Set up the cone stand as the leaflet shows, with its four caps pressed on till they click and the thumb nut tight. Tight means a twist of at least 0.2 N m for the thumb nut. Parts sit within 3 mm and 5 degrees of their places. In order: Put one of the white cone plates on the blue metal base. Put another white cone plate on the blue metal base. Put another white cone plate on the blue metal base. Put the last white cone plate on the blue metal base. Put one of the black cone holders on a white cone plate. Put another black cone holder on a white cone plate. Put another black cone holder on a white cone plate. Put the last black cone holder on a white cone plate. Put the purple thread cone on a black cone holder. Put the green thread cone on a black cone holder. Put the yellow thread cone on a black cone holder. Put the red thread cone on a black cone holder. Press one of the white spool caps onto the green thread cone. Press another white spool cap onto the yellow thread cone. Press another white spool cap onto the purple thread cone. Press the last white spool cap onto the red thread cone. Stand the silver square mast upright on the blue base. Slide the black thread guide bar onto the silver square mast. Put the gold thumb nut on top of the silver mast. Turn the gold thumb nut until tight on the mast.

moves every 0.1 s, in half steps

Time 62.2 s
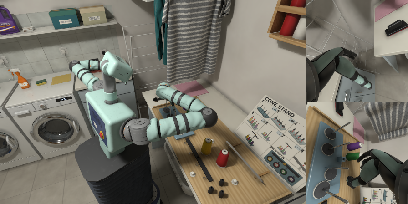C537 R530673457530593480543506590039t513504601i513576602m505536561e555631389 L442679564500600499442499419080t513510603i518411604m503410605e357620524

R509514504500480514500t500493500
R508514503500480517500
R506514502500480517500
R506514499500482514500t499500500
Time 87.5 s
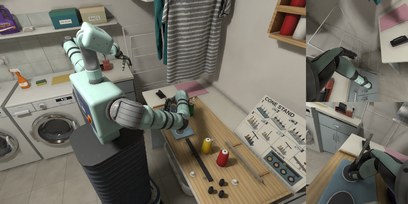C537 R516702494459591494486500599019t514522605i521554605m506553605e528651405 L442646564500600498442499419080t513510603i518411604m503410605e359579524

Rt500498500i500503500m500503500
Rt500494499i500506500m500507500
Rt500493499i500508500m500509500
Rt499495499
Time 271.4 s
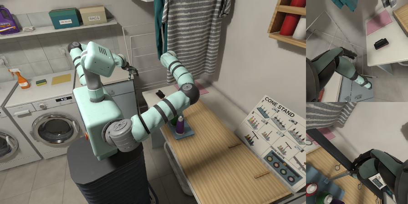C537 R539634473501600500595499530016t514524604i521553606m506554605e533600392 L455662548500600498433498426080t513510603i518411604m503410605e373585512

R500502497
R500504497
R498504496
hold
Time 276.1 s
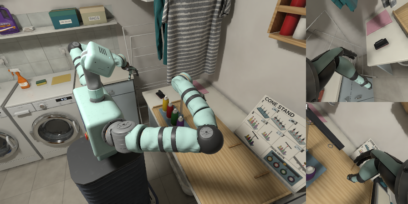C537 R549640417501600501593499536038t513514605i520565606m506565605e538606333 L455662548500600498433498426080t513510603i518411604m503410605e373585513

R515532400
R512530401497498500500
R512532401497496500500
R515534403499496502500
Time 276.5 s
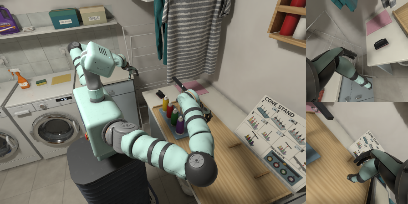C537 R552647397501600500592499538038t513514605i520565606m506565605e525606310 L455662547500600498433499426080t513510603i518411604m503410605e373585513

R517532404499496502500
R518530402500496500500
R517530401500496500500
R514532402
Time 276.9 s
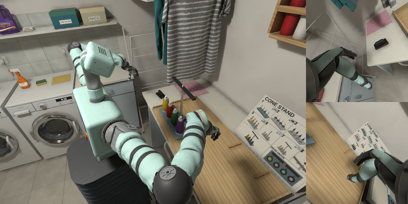C537 R556655373500600500591500542038t513514605i520565606m506565605e504597297 L455662547500600498433499426080t513510603i518411604m503410605e373585513

R514534404500498500500
R515536407500496500500
R514540409499496502500
R511544412499496502500
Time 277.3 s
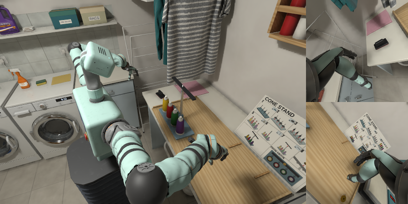C537 R559664352500600500590500544038t513514605i520565606m506565605e492590294 L455662547500600498433499426080t513510603i518411604m503410605e373585513

R511550417
R511556417500498500500
R510564424498496499500
R512574435
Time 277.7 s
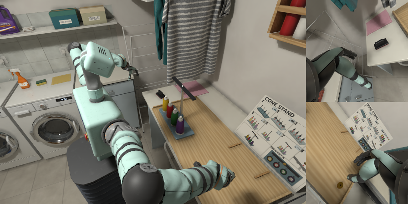C537 R562678334500600500589500546038t513514605i520565606m506565605e491591294 L455662547500600498433499426080t513510603i518411604m503410605e373585513

R509580450
R505582462500498500500
R502570477
R501550488
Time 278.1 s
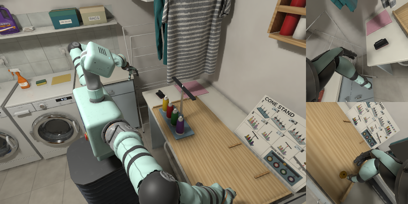C537 R564696326500600500588500547038t513514605i520565606m506565605e500598294 L455662547500600498433499426080t513510603i518411604m503410605e373585513

R497524493
R497504498
hold
hold
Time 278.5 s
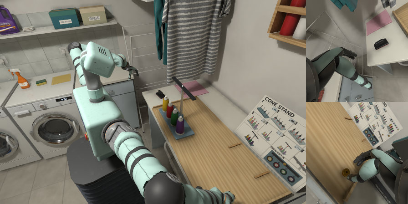C537 R563700325500600500588500548038t513514605i520565606m506565605e502600294 L455662547500600498433499426080t513510603i518411604m503410605e373585513

hold
R500496500
R500502500
R498510499
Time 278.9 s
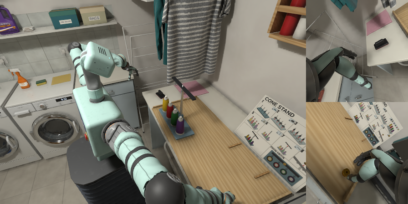C537 R564700325500600500588500548038t513514605i520565606m506565605e502600294 L455662547500600498433499426080t513510603i518411604m503410605e373585513

R497516500500500500500e517502507
R497524500e522508511
R496536502e520526502
R498538499
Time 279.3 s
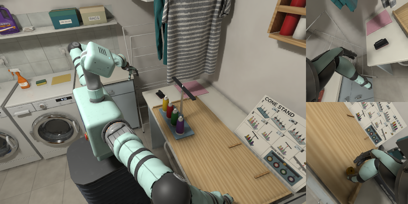C537 R564707325499600500588501548038t513514605i520565606m506565605e506603295 L455662547500600498433499426080t513510603i518411604m503410605e373585513

R498530499
R498518499
R498506499
Rt499500500
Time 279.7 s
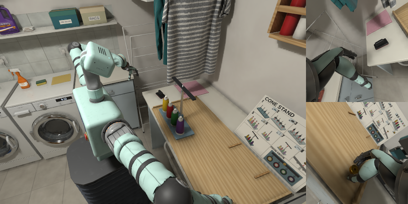C537 R564711325500600500588500548038t513513605i520564606m506564605e507607295 L455662547500600498433499426080t513510603i518411604m503410605e373585513

Rt499501500
hold
Rt500505500i500495500m500496500
R497500498i500494500
Rt500505500m500495500
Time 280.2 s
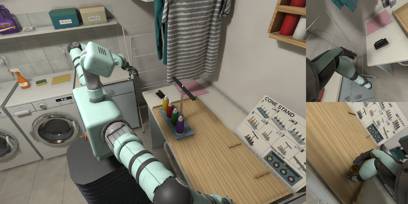C537 R564711325500600500588500548032t513516605i520561606m506561605e507607295 L455662547500600498433499426080t513510603i518411604m503410605e373585513

R496500499t500505500i500493500m500495501
Rt500505500i500493500
R497500498t500505500i500493500m500495500
Rt500505500i500493500m500494500
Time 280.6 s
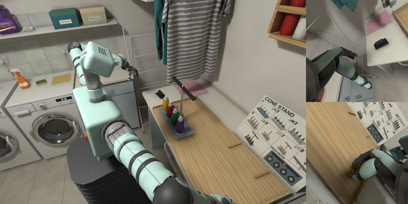C537 R564711325500600500588500548023t513520605i520555606m506557606e507607295 L455662547500600498433499426080t513510603i518411604m503410605e373585513

Rt500506500i500493500m500494500
R497496498t500503499i499496499m500499499
R496482499t501509498i499495498m499497498
R497460498t501516495i498493497m499494497
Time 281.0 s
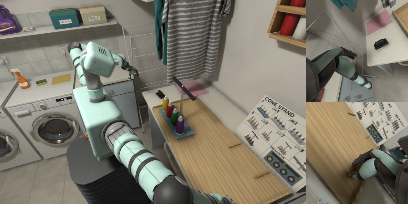C537 R563709325500600500588500547020t513520605i520552606m506554605e507606295 L455662547500600498433499426080t513510603i518411604m503410605e373585513

R498436496t502519495i498491497m499493497
R498420499t502517495m500493497e464454496
R497408500t502517495i498490497m500492497e450456491
R496402502e446458493
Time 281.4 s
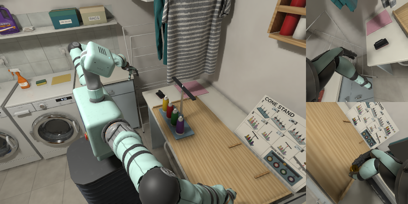C537 R563691325500600499588500548018t513522605i520552606m505554605e499595295 L455662547500600498433499426080t513510603i518411604m503410605e373585513

R495400504500496500500
R496400509500492500500
R495404524500486500500
R494408540502480501500
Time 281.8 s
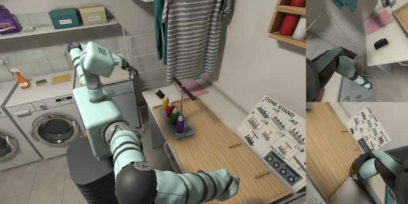C537 R562670328500600499584500554018t513522605i520552606m505554605e487588294 L455662547500600498433499426080t513510603i518411604m503410605e373585513

R492418553502476501500
R491426565500474500500
R489436573500474500500
R487444579502472501500
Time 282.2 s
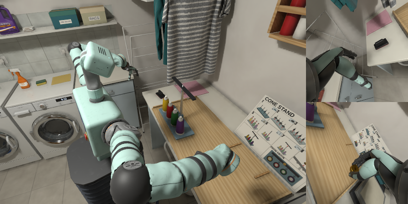C537 R561655343500600499572500569018t513522605i520552606m505554605e485587294 L455662547500600498433499426080t513510603i518411604m503410605e373585513

R484454584502470501500
R483460589502470501500
R482464590500468500500
R482468590500468500500
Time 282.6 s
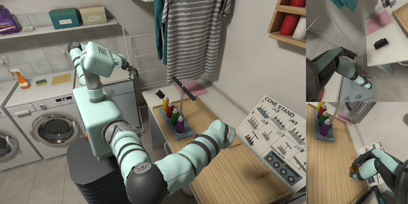C537 R558647359500600499556501583018t513522605i520552606m505554605e493590295 L455662547500600498433499426080t513510603i518411604m503410605e373585513

R482470590503468500500
R483472589503466500500
R483472589502466501500
R486470588502466501500
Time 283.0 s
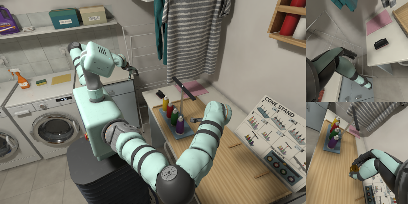C537 R554641382500600499530501595018t513522605i520552606m505554605e509599299 L455662547500600498433499426080t513510603i518411604m503410605e373585513

R485472590501466498500
R480474589501466498500
R479474591502468501500
R479474591502468501500e566522579
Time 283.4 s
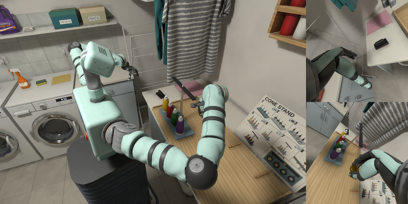C537 R551635402500600499505501600018t513522605i520552606m505554605e527609312 L455662547500600498433499426080t513510603i518411604m503410605e373585513

R478474590501466498500
R478472590501468498500
R480474589501470498500
R482474590501470498500
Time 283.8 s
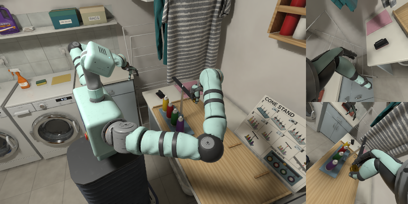C537 R548631420501600499483501598018t513522605i520552606m505554605e539611333 L455662547500600498433499426080t513510603i518411604m503410605e373585513

R479472591503470500500
R479472591503472500500
R482474590501474498500
R482474590501476498500
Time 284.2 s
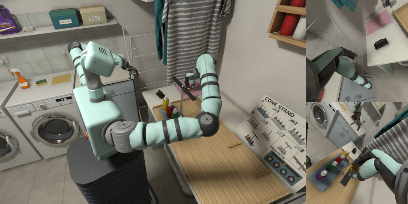C537 R544625443501600499459501591018t513522605i520552606m505554605e543609357 L455662548500600498433499426080t513510603i518411604m503410605e373585513

R484478587503478500500
R485484586503480500500
R484492584501484498500
R483502582501490498500t501517495i499489496
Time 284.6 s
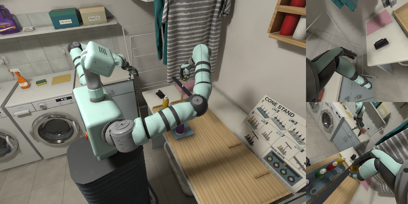C537 R541622463500600499446501584018t513522605i520552606m505554605e539606381 L455662548500600498433498426080t513510603i518411604m503410605e373585513

R490518559503496500500
R497530532
R503520510
hold
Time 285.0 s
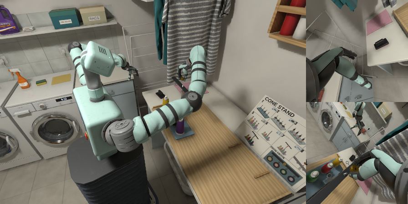C537 R540627471500600500445500583017t512522605i521551606m505554605e536608390 L455662548500600498433498426080t513510603i518411604m503410605e373585513

hold
hold
R498506496
R498514496
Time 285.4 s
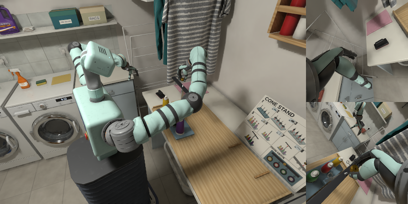C537 R540628471501600500445500584017t512522605i521551606m505554605e536609389 L455662548500600498433499426080t513510603i518411604m503410605e373585513

R501516496
R502518494
R501516496
R500514497
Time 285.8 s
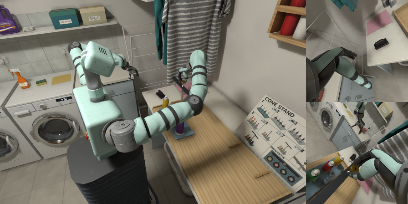C537 R541632470501600500445500584017t512522605i521551606m505554605e537612388 L455662548500600498433498426080t513510603i518411604m503410605e373585513

R498508496
hold
Rt503517495
hold
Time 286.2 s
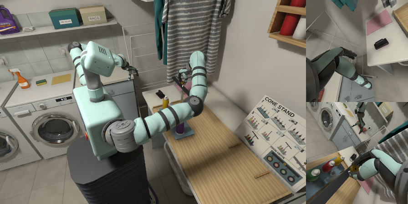C537 R541634470500600500445500584017t512522605i521551606m505554605e537613388 L455662548500600498433499426080t513510603i518411604m503410605e373585513

hold
hold
R500498497
R501500496
R501500496
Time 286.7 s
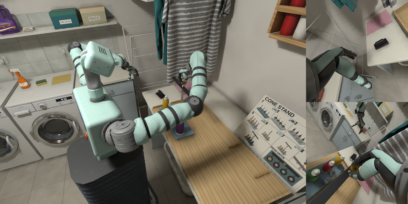C537 R541634470500600500445500584018t512522605i521551606m505554605e537613388 L455662548500600498433498426080t513510603i518411604m503410605e373585513

R500500497
hold
Rt504518495
hold
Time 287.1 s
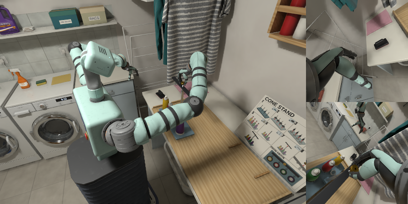C537 R541634470500600500445500584018t512522605i521551606m505554605e537613388 L455662548500600498433498426080t513510603i518411604m503410605e373585513

hold
R499498494
R500498493
hold
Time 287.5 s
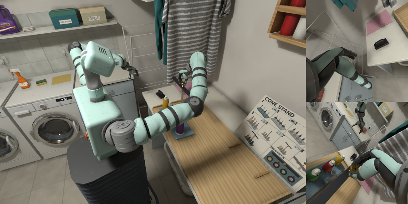C537 R541635470501600500445500584018t514522605i521551606m505553605e538614388 L455662548500600498433498426080t513510603i518411604m503410605e373585513

hold
hold
R498500496
hold
R498500496
